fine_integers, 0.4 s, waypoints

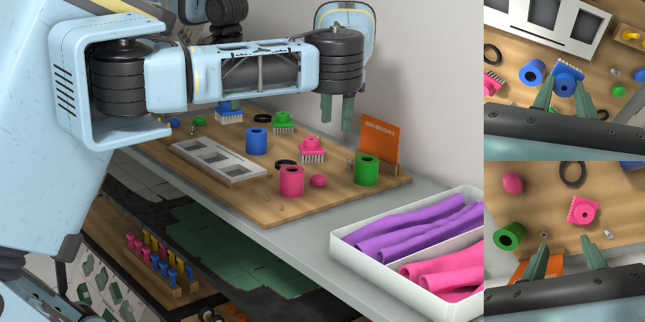R 601 -136 107, 0 0 -100, -1 100 0, 51. L 466 72 119, 1 0 -100, -10 99 0, 32. Base. Camera -384 -1217 612, 52 76 -38, 82 -57 0
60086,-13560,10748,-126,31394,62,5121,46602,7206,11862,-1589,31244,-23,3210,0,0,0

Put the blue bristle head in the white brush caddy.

60088,-13556,10760,-126,31394,66,5121,39662,-4953,10148,-3613,31120,-185,2473,0,-7,1
